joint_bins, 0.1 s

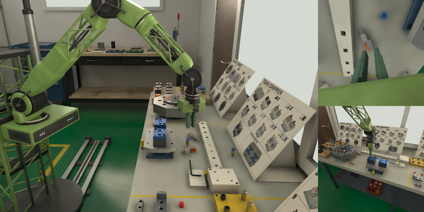R joints -8 43 92 0 46 56, 912 113 50, -1 -1 -100, -75 -66 1, 16. Torso joints 580. Camera 1154 -875 535, -35 87 -35, 93 37 0

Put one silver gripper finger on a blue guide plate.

127 130 128 128 127 125 40 128
